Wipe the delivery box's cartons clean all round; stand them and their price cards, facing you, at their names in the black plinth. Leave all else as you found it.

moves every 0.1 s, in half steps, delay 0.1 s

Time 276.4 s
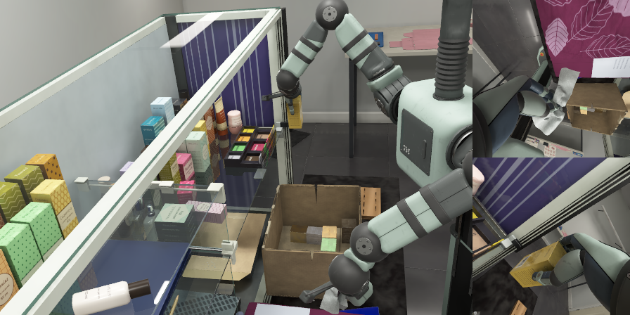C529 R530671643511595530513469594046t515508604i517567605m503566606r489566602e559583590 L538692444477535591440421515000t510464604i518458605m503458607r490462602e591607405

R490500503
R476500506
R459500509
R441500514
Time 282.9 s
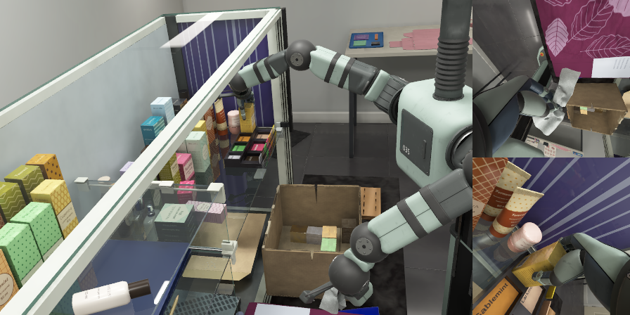C529 R487680658505600509514491599046t515508604i517567605m503566606r489566602e537611594 L538692444477535591440421515000t510464604i519459605m503458607r490462602e591607405

hold
hold
R504498500
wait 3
R504500500t499529494i500483497m501491498
Rt499511499i500494499m500497499r500499500
Rt500499500i500501500m500501500r500501500
hold
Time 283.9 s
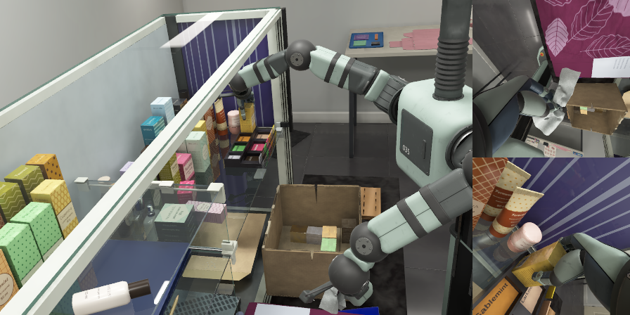C529 R487680658505600509514491599047t515507604i517567605m503567606r489566602e537611594 L538692444477535591440421515000t510464604i519459605m503458607r490462602e591607405

Rm500501500r500501500
Rt499500500i500501500r500501500
Rt500499500i500502500m500503500r500503500
R502498500t499496500i500506500m500506500r500506500
Rt498494500i500509500m500508500r500509500
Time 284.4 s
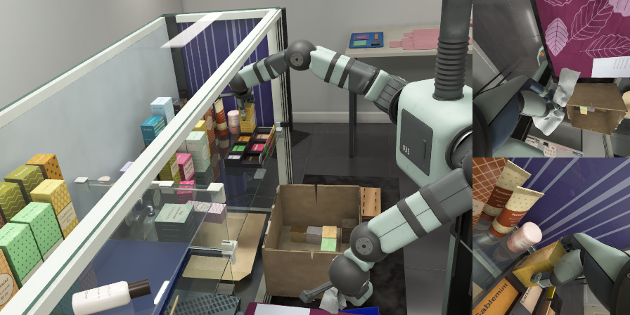C529 R487680658505600509514491599054t515504604i517571606m503571606r489570602e537611594 L538692444477535591440421515000t510464604i519459605m503458607r490462602e591607405

Rt498493500i501510500m500509500r500511500
Rt498494500i501508500m500508500r500509500
Rt499497500i501503500
hold
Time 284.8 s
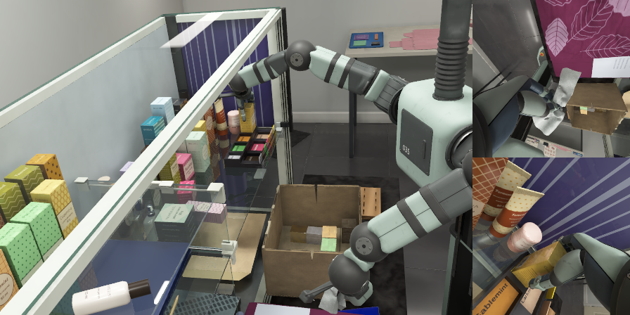C529 R487680658505600509514491599072t513496604i518582606m503581606r489581602e537611594 L538692444477535591440421515000t510464604i519459605m503458607r490462602e591607405

R506494500t500501500
R508490499
R518484497
R532478494
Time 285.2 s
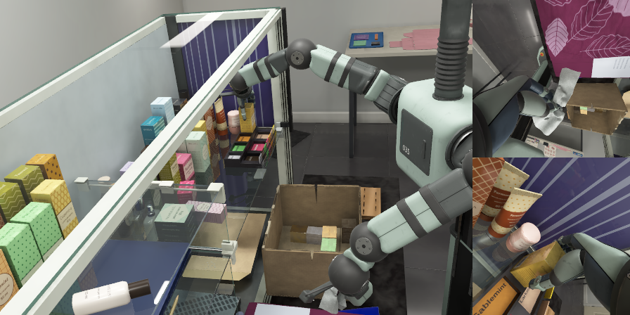C529 R488678658505600509514491599071t513497605i518581606m503581606r489582602e538609594 L538692444477535591440421515000t510464604i519459605m503458607r490462602e591607405

R549476488
R569478485
R587488482498500500500
R599496479
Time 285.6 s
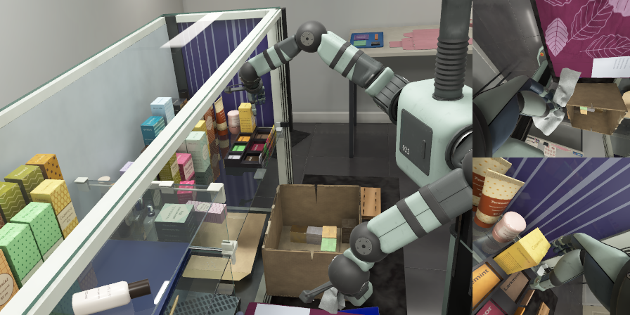C529 R502674655504600509514491599071t513497605i518581606m503581606r489582602e549595597 L538692444477535591440421515000t510464604i519459605m503458607r490462602e591607405

R603502476
R601504477
R588508472
R571510463500500502500e536472493
